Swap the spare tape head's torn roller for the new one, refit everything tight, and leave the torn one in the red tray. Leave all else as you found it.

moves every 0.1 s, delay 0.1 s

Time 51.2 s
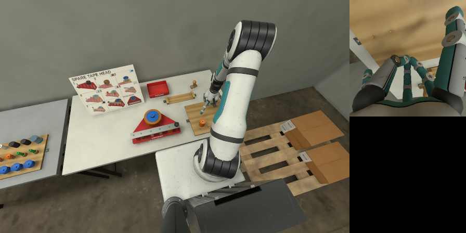C561 R566704387500600500442500581000t500496646i602467638m506507648r493507648l398467638e555555334 E485561

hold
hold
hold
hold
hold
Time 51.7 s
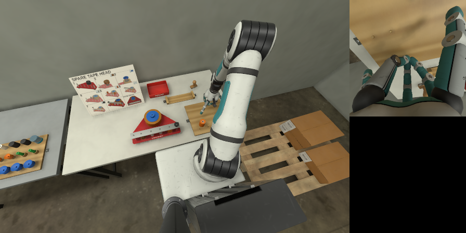C561 R566704387500600500442500581000t500496646i602467638m506507648r493507648l398467638e555555334 E485561

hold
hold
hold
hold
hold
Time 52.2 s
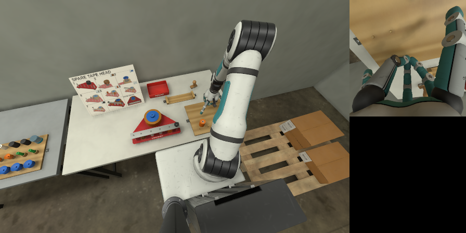C561 R566704387500600500442500581000t500496646i602467638m506507648r493507648l398467638e555555334 E485561

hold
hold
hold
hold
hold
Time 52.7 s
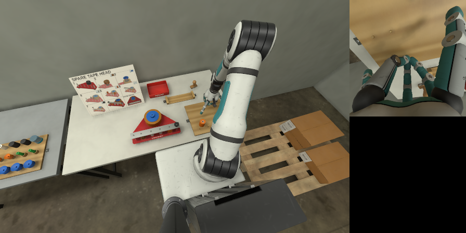C561 R566704387500600500442500581000t500496646i602467638m506507648r493507648l398467638e555555334 E485561

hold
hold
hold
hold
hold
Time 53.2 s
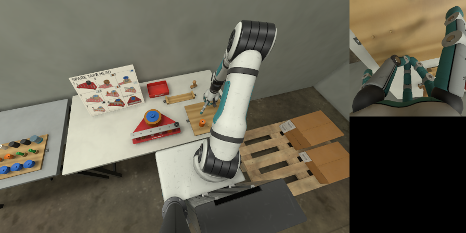C561 R566704387500600500442500581000t500496646i602467638m506507648r493507648l398467638e555555334 E485561

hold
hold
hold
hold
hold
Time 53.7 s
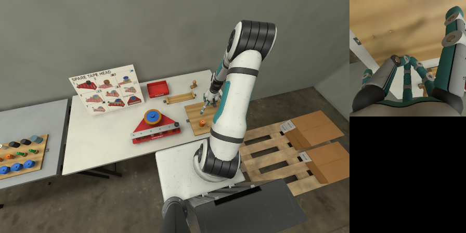C561 R566704387500600500442500581000t500496646i602467638m506507648r493507648l398467638e555555334 E485561

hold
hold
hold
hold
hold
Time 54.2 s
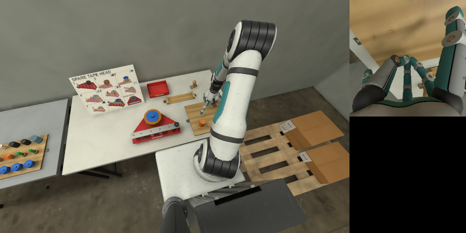C561 R566704387500600500442500581000t500496646i602467638m506507648r493507648l398467638e555555334 E485561

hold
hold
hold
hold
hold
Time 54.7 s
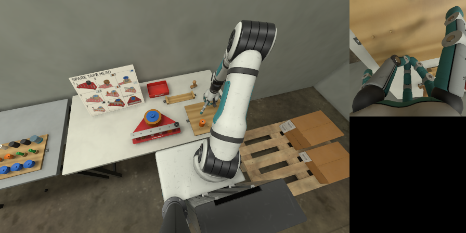C561 R566704387500600500442500581000t500496646i602467638m506507648r493507648l398467638e555555334 E485561

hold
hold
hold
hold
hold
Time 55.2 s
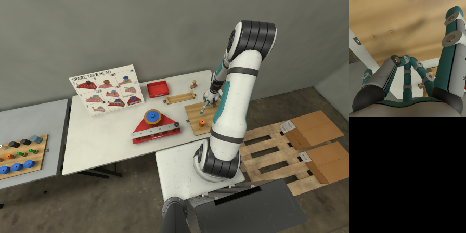C561 R566704387500600500442500581000t500496646i602467638m506507648r493507648l398467638e555555334 E485561

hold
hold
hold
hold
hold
